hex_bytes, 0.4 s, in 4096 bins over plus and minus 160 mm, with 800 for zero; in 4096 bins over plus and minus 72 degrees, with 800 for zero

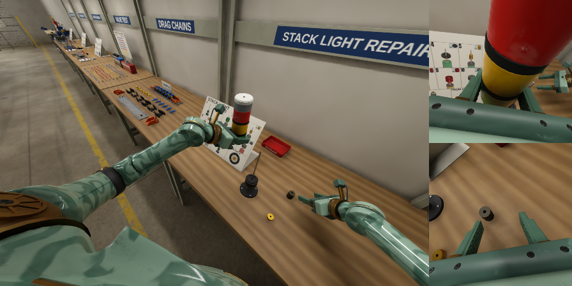R 408 591 293, -10 73 67, 99 0 16, 66. L 102 357 425, 80 42 42, 47 -1 -88, 55. Base. Camera 668, 0 68 73, 100 0 0

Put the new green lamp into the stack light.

68EBA46366DF7FC93766F80080080080080080095A800800800
